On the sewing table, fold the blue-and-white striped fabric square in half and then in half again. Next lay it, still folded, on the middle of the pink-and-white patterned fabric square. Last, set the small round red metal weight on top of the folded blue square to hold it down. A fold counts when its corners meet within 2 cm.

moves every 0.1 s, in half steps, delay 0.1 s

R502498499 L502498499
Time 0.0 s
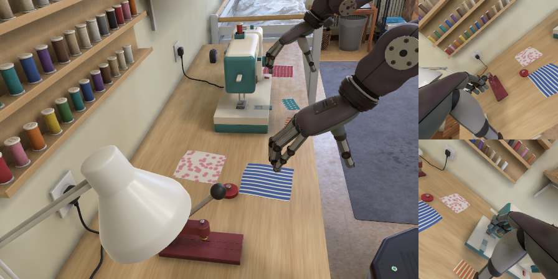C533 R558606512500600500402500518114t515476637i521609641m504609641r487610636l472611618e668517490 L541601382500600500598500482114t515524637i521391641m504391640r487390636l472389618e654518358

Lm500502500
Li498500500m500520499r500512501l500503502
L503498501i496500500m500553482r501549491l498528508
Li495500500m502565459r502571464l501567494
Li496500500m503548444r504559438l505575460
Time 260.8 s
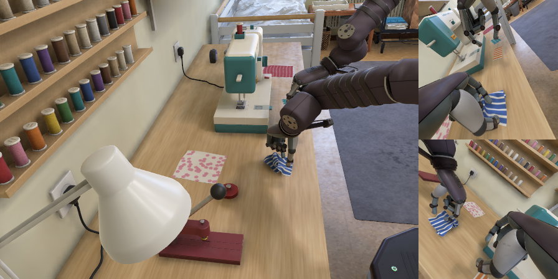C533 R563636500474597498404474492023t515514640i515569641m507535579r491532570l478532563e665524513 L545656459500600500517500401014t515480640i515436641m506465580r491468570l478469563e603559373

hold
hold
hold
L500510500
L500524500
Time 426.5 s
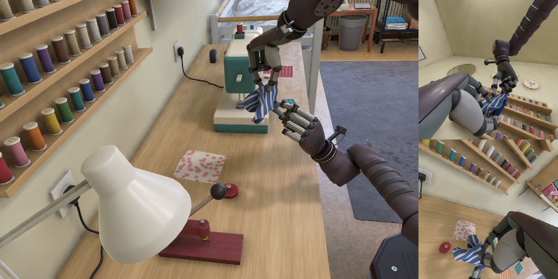C533 R524585440496600504427494568000t515527640i517541641m507538565r491537557l477535552e627549463 L533602442423459549503574567016t515481640i515435641m506465580r491468570l478468562e608634346

hold
L499496504
hold
Lt500494500i500506500
hold
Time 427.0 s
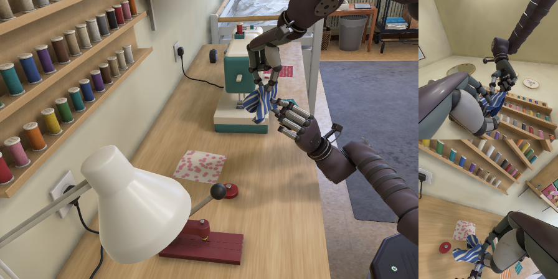C533 R524585440496600504427494568000t515527640i517541641m507538565r491537557l477535552e627549463 L532601443423459549503574567015t515481640i515436641m506465580r491468570l478468562e607633347

Lt500494500i500506500
Lt500495500i500506500
Lt500496500i500506500
Lt500496500i500506500
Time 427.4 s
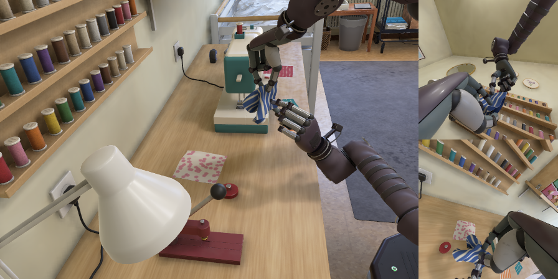C533 R524585440496600504427494569000t515527640i517541641m507538565r491537557l477535552e627549463 L532601443423460549503574567004t515473640i515443641m506465580r491468570l478468562e607633347

Lt500495500i500506500
Lt500495500i500506500
Lt500495500i500506500
Lt500495500i500506499
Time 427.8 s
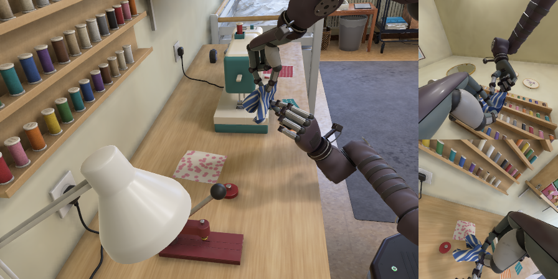C533 R524585440496600504427494569000t515527640i517541641m507538565r491537557l477535552e627549463 L532601443423460549503574567000t515467640i515451641m506465580r491468570l478468562e607633347

Lt499495500i500507499
Lt500494499
Lt500497499i500504499
Lt501491497i502508496m500500499r500500499
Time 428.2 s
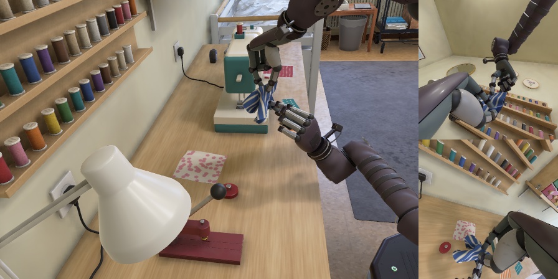C533 R524585440496600504427494569000t515527640i517541641m507538565r491537557l477535552e627549463 L532601443423460549503574567000t515467641i515453642m506465580r491468570l478468562e607633347

Lt501487496i502512494m500500496r500500496l500499497
Lt501486496i502513494
Lm500500496r500500496l500500497
Lm500500496r500499496l500499497
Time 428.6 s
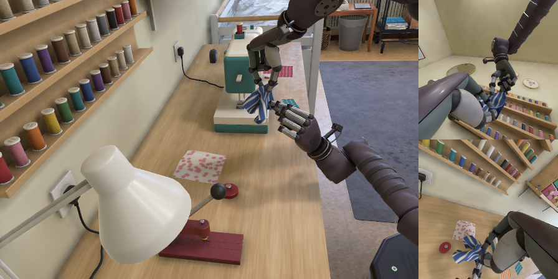C533 R524585440496600504427494569000t515527640i517541641m507538565r491537557l477535552e627549463 L532601443423460549503574567000t515467641i515454642m507465577r491468566l478467560e607633347

Lm500500496
Lm500500496r500499497l500499497
Lm500500496r500499497l500499497
Lm500500496r500499497
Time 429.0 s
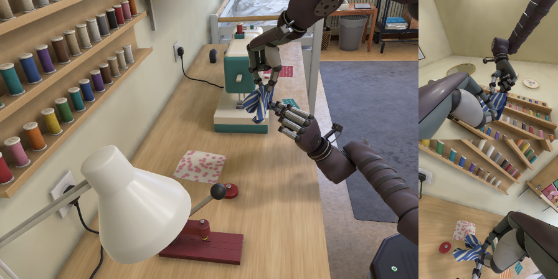C533 R524585440496600504427494569000t515527640i517541641m507538565r491537557l477535552e627549463 L532601443423460549503574567000t514467641i515454642m507464572r491466562l478467556e607633347

Lm500500496r500499497l500499497
Lm500499496r500499498
Lr500498498l499499498
Lm500499498
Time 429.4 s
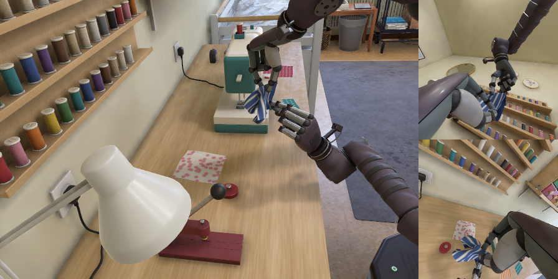C533 R524585440496600504427494569000t515527640i517541641m507538565r491537557l477535552e627549463 L532601443423460549503574567000t514467641i515454642m507463567r491465559l478465553e607633347

hold
hold
Lm500500499
hold
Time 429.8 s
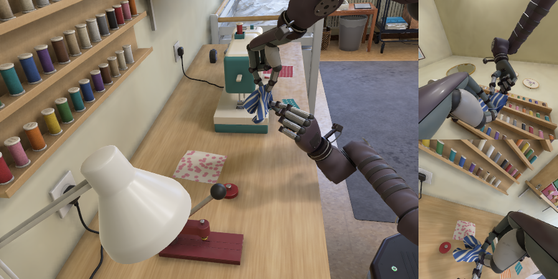C533 R524585440496600504427494569000t515527640i517541641m507538565r491537557l477535552e627549463 L532601443423460549503574567000t515467641i515454642m507463566r491464558l477465552e607633347

hold
hold
hold
hold
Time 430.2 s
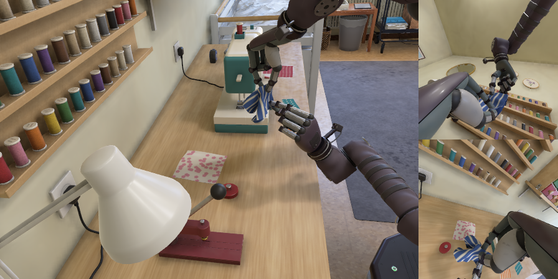C533 R524585440496600504427494569000t515527640i517541641m507538565r491537557l477535552e627549463 L532601443423460549503574567000t515467641i515453642m507463566r491464558l477465552e607633347

hold
hold
hold
hold
